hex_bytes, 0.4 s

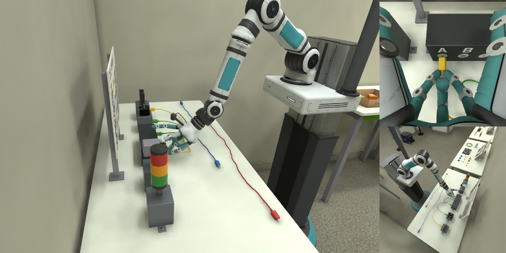R -57 546 843, -68 71 -17, 42 57 71, 84, tips 0 -119 127, 111 -36 130, 5 9 148, 12 -17 93, -10 -2 148. Base. Camera 597, 2 46 89, 100 -5 0

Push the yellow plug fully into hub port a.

81B7DD8178008008008FB8008008008008008008008008008008008008008008007FC7FF800
